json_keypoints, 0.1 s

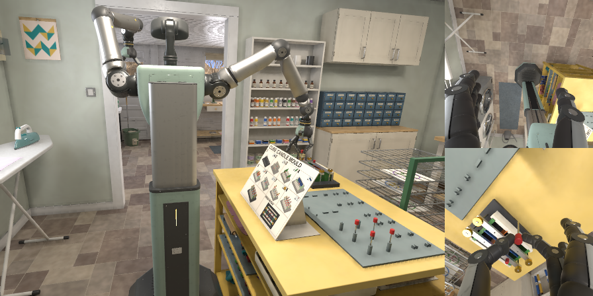R 8 -722 1034, 0 0 -100, 64 77 0, 9, tips 0 -15 144, 23 77 145, 0 12 146, -23 78 145. L 505 222 1436, 0 0 -100, 0 -100 0, 126, tips 0 76 145, 23 -74 147, 0 -74 147, -23 -74 147. Base. Camera -1290 63 1432, 94 -23 -26, -23 -97 3
{"right": {"points": [7.4, -722.4, 1153.8, -1.4, -733.3, 1033.8, 16.9, -711.4, 1033.8], "thumb": [0.0, -14.7, 144.4], "index": [23.0, 77.2, 145.1], "middle": [0.0, 11.5, 146.2], "ring": [-23.0, 78.5, 145.2]}, "left": {"points": [504.9, 222.1, 1556.2, 504.9, 149.3, 1436.0, 504.9, 295.4, 1436.4], "thumb": [0.0, 75.7, 144.9], "index": [23.0, -74.1, 146.5], "middle": [0.0, -74.1, 146.5], "ring": [-23.0, -74.1, 146.5]}, "base": [0.0, 0.0, 0.000]}

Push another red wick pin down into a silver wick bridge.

{"right": {"points": [45.9, -761.7, 1162.7, 43.4, -771.2, 1042.7, 50.8, -752.6, 1042.7], "thumb": [0.0, -5.0, 140.4], "index": [23.0, 77.3, 145.1], "middle": [0.0, -4.5, 139.0], "ring": [-23.0, 78.4, 145.3]}, "left": {"points": [504.3, 222.7, 1556.5, 504.2, 149.9, 1436.4, 504.2, 296.0, 1436.6]}, "base": [0.1, 0.0, 0.000]}
